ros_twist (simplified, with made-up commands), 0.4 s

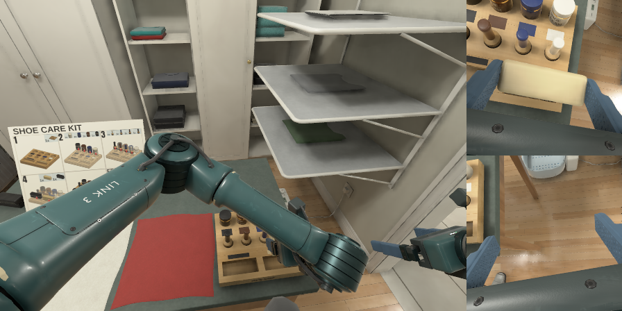R 422 -294 1015, 55 27 -79, 45 -89 0, 110. L 398 -63 967, 57 20 -80, 32 -95 0, 91. Base. Head 12 38. Camera 114 18 1435, 77 16 -62, 21 -98 0

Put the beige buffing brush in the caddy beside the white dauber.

right_twist: {linear: {x: 0.000, y: 0.000, z: 0.000}, angular: {x: 0.00, y: 0.00, z: 0.00}}
right_gripper: {position: 0.110}
left_twist: {linear: {x: -0.003, y: 0.016, z: -0.112}, angular: {x: 0.00, y: 0.00, z: 0.00}}
left_gripper: {position: 0.085}
cmd_vel: {linear: {x: 0.000, y: 0.000}, angular: {z: 0.000}}
head: {pan: 0.00, tilt: 0.00}
